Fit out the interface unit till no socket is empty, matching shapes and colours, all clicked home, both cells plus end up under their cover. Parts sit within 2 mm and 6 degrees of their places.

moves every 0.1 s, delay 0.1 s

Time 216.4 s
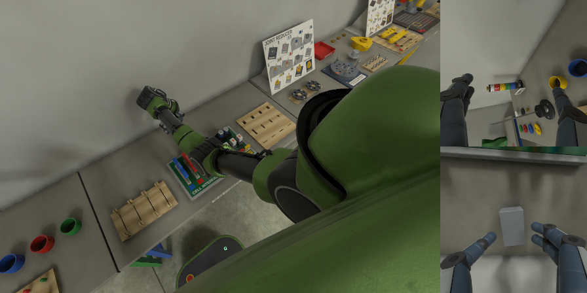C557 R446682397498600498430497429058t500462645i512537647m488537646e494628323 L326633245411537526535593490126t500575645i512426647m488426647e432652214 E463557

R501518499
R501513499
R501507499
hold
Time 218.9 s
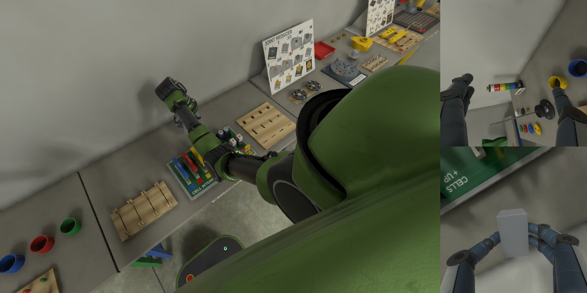C557 R463676399482598508403484480037t500474644i512527646m488527646e504634322 L326633245411537526535593490126t500575645i512426647m488426647e432652214 E463557

R500497513509538524500
R499498511507539524500
R500498510505540523500
R501499507504541521500
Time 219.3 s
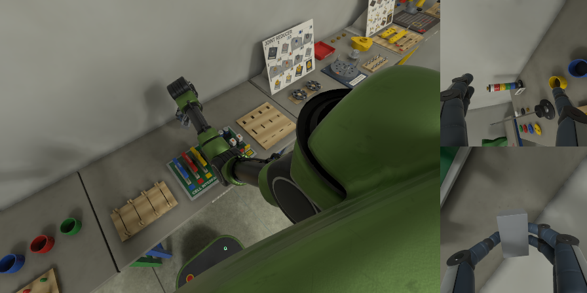C557 R462675404465589530410459517037t500474644i512527646m488527646e511638319 L326633245411537526535593490126t500575645i512426647m488426647e432652214 E463557

R503499506502542520500
R504498503500543519500
R505498502497543518500
R506498500495543517500
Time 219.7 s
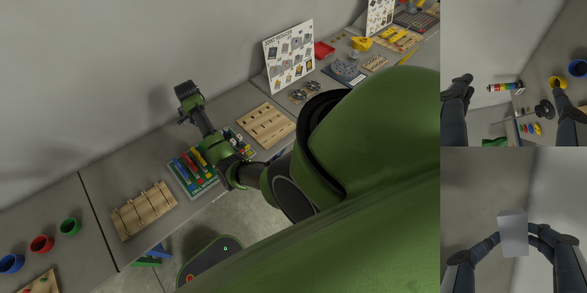C557 R463675406465580549439441552037t500474644i512527646m488527646e514641317 L326633245411537526535593490126t500575645i512426647m488426647e432652214 E463557

R508498498493543516500
R509497497492543516500
R510497495490543515500
R510497493488543513500
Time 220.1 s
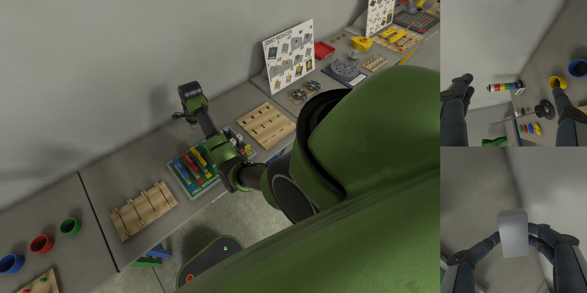C557 R465674406476578558482438576037t500474644i512527646m488527646e516642315 L326633245411537526535593490126t500575645i512426647m488426647e432652214 E463557

R510496491485542512500
R511496489483542511500
R512496487481541511500
R513496486480541510500
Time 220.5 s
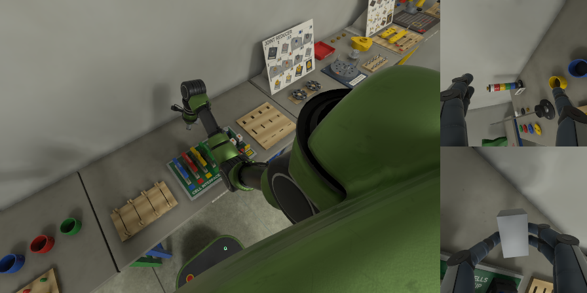C557 R469673404492585552528452583037t500474644i512527646m488527646e517642316 L326633246411537526535593490126t500575645i512426647m488426647e432652214 E463557

R513495485478540508500
R515495484476539507500
R517495483474538506500
R521494484474538506500
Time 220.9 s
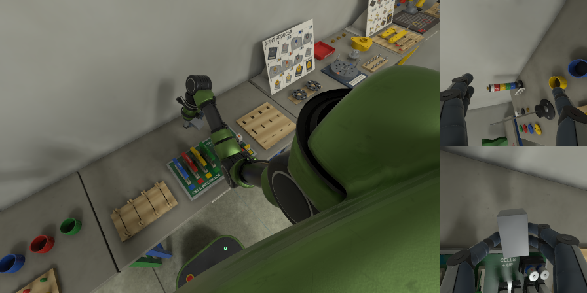C557 R473672399502595531567476571037t500474644i512527646m488527646e518641319 L326633245411537526535593490126t500575645i512426647m488426647e432652214 E463557

R531491487476539505500
R539489490481540505500
R541488493488542503500
R537489495495544501500
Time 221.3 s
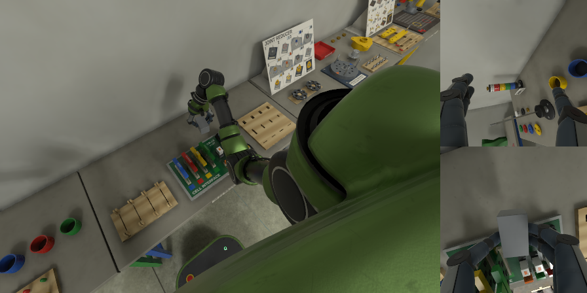C557 R483670394504600504592495539037t500474644i512527646m488527646e523641321 L326633245411537526535593490126t500575645i512426647m488426647e432652214 E463557

R531490496499546499500
R526492497500546498500
R523493497500547498500
R523495496500546499500
